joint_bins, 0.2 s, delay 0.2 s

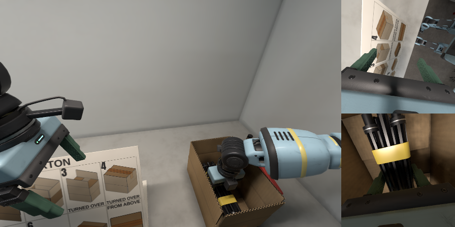R joints 116 40 -115 111 83 -68 60, 443 -188 838, 0 0 -100, 20 -98 0, 61. L joints 122 58 -67 134 115 -98 2, 329 201 1110, 4 -17 -98, -98 -18 0, 100. Torso joints 434. Base. Head 0 34. Camera 188 0 1362, 83 0 -56, 0 -100 0

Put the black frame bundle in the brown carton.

126 127 128 126 126 129 128 118 128 128 128 128 128 128 128 232 128 128 128 128 128 128
